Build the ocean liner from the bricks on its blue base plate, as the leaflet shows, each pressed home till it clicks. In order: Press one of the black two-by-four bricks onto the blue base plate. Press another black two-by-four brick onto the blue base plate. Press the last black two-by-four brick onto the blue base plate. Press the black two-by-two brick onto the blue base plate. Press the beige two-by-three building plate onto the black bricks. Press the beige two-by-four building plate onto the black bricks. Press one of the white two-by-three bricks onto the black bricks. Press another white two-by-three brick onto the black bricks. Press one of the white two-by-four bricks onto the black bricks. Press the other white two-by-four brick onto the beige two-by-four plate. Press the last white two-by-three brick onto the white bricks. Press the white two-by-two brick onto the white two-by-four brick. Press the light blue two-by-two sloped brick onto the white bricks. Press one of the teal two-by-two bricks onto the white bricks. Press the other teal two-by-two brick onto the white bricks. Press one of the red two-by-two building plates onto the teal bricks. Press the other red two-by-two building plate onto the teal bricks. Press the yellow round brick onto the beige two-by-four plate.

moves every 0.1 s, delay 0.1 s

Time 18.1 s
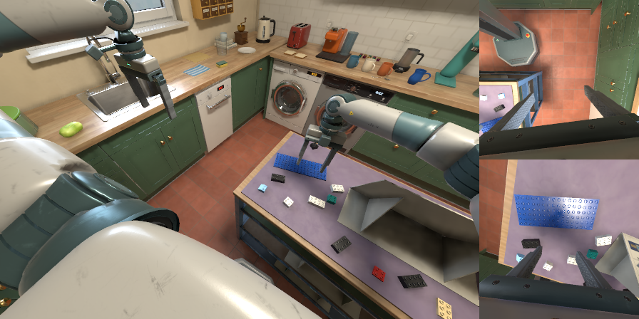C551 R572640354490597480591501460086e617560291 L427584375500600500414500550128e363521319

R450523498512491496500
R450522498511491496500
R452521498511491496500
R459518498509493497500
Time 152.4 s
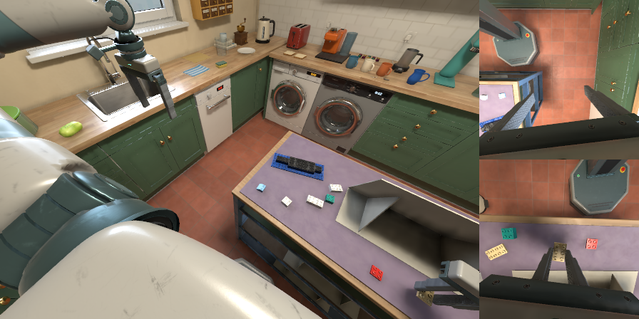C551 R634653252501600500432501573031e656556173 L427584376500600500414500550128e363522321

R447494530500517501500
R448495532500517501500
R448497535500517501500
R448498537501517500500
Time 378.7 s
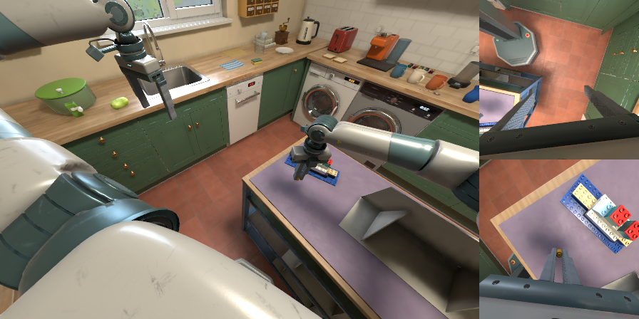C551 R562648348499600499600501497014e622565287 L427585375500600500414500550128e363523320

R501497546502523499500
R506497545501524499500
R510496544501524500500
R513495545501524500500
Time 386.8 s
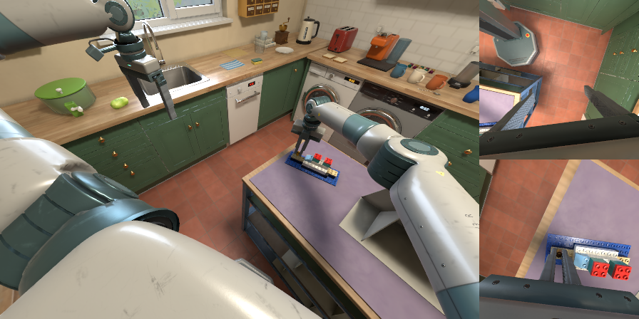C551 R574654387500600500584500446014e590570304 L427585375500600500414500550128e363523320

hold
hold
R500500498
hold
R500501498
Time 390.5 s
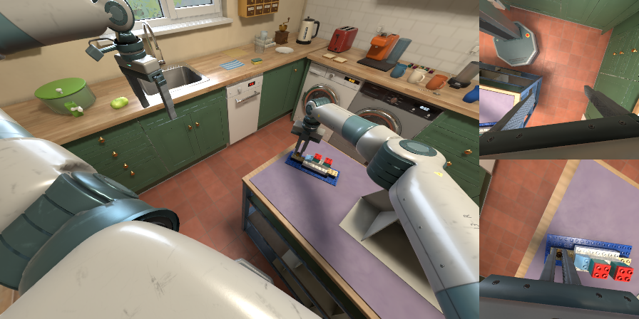C551 R574655387500600500584500446014e590571304 L427585375500600500414500550128e363523320

hold
R500501498
R500503498
R500505497
R501505497
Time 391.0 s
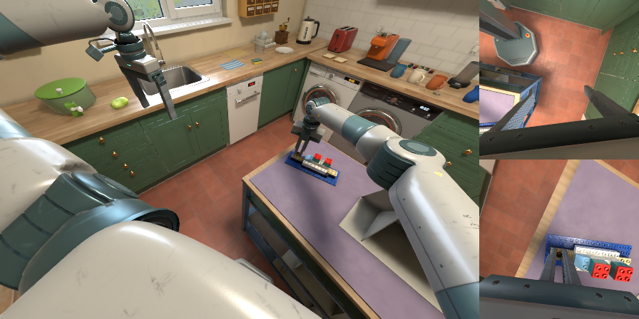C551 R574655387500600500584500446014e590571304 L427585375500600500414500550128e363523320

R501506497
R501505497
R501503497
R501500497500500500500
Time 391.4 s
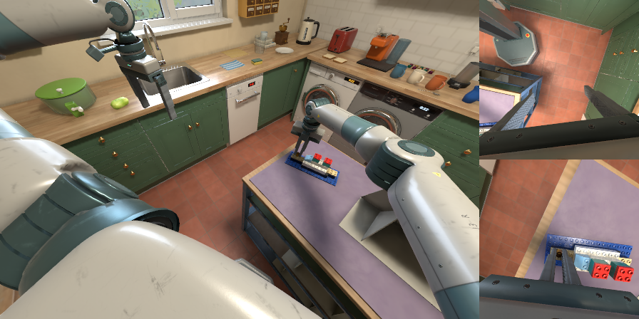C551 R574655387500600500584500446014e590571305 L427585375500600500414500550128e363523320

R501499497
hold
hold
hold
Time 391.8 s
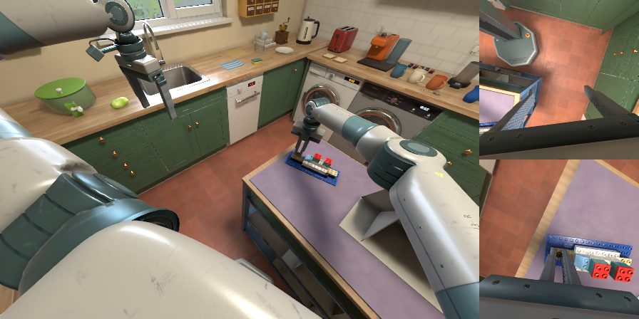C551 R574655387500600500584500446014e590571304 L427585375500600500414500550128e363522320

R500499498500500500515
R500499498500500500512
hold
hold
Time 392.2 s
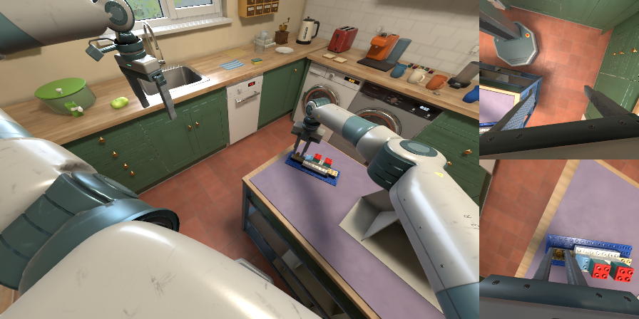C551 R574655387500600500584500446026e590571304 L427585375500600500414500550128e363523320

R500497498
R500494498
R500487498
R500477499
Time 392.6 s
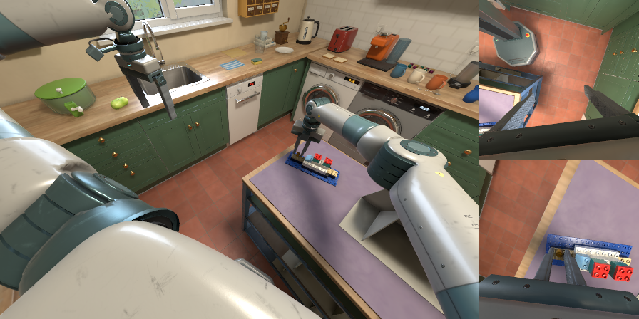C551 R574655387500600500584500446026e590571304 L427585375500600500414500550128e363523320

R500466500
R500457500
R500461499
R500474499
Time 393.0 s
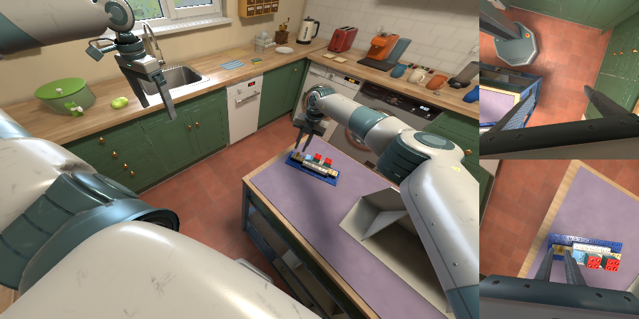C551 R574644387500600500584500446026e593565304 L427585375500600500414500550128e363523320

hold
hold
hold
hold
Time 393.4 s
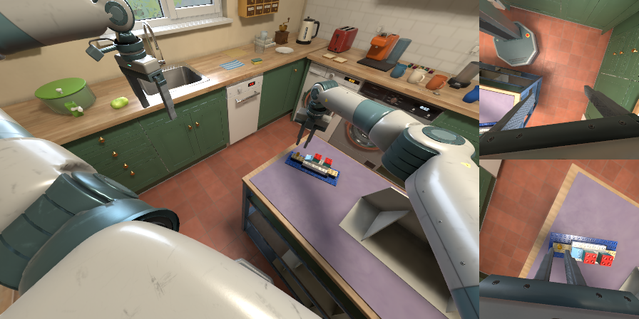C551 R574639387500600500584500446026e593562304 L427585375500600500414500550128e363523320

hold
hold
R501500498
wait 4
R499488495500500500540
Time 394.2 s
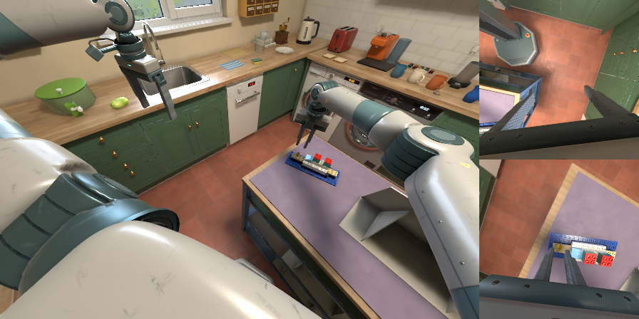C551 R574640387500600500584500446026e593562304 L427585375500600500414500550128e363523320

R498476491500500500540
R499462484501500500540
R500455476500500500540
R502454467500500500540
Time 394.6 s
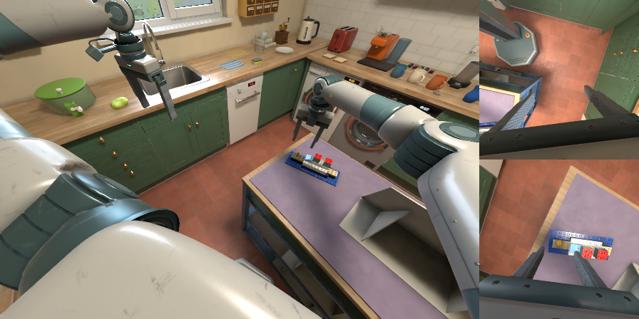C551 R574632384500600500584500446090e597559303 L427585375500600500414500550128e363523319

R502459461500500500524
R502468462
R502476469
R501486481
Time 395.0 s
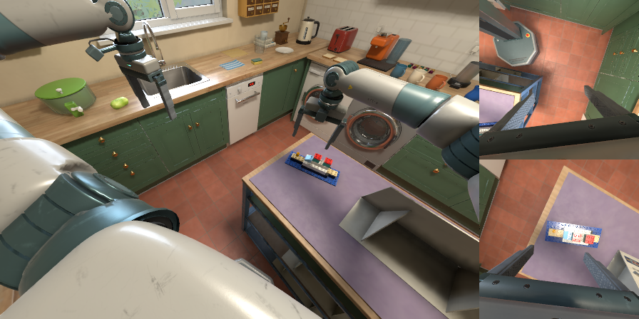C551 R574619373501600502584500446128e611550296 L427585375500600500414500550128e363523320

R500493491
hold
hold
hold
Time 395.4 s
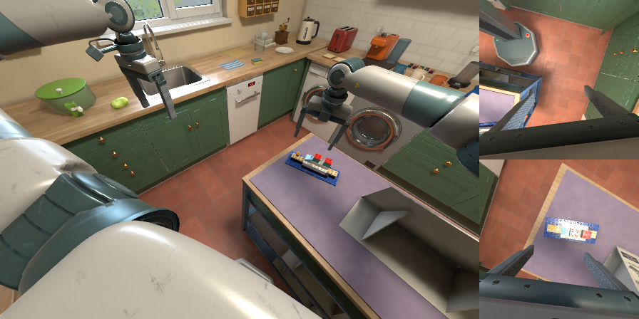C551 R574616370500600501584500446128e614548294 L427585375500600500414500550128e363523320

hold
hold
hold
hold
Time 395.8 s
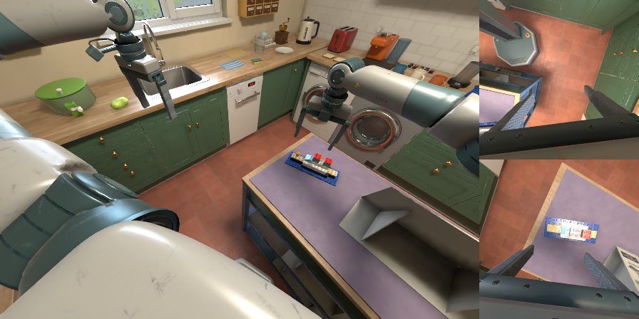C551 R574616370500600501584500446128e614548294 L427585375500600500414500550128e363523320

hold
hold
hold
hold
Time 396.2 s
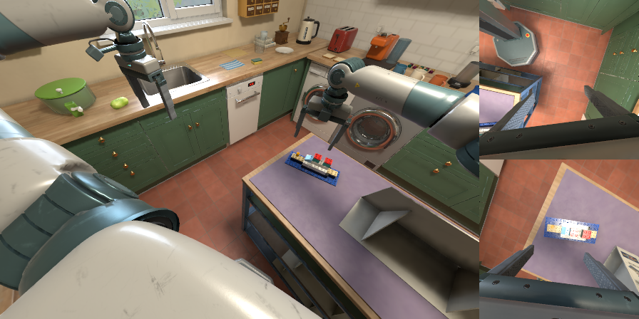C551 R574617370500600500584500446128e614548294 L427585375500600500414500550128e363523320

hold
hold
hold
hold
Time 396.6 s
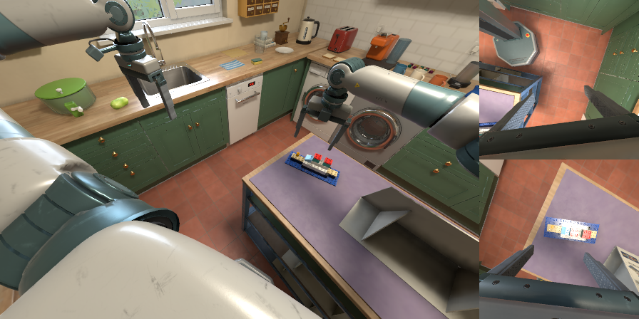C551 R574617370500600501584500446128e614548294 L427585375500600500414500550128e363523320

done
